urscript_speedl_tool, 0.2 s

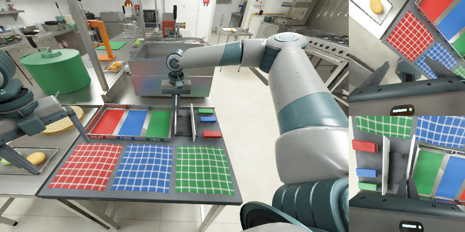R 9 441 538, 0 100 -1, -100 0 3, 5. L -335 348 229, 0 100 0, 68 0 74, 128. Base. Camera 542, 0 66 75, 100 0 0

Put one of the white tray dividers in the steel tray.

speedl(in_tool([-0.005, 0.129, -0.006, 0.00, -0.01, 0.02]), a=5) # right
rq_move(255) # right
speedl(in_tool([0.002, -0.001, 0.001, 0.00, 0.00, 0.00]), a=5) # left
rq_move(0) # left
set_base([0.000, 0.000, 0.00])
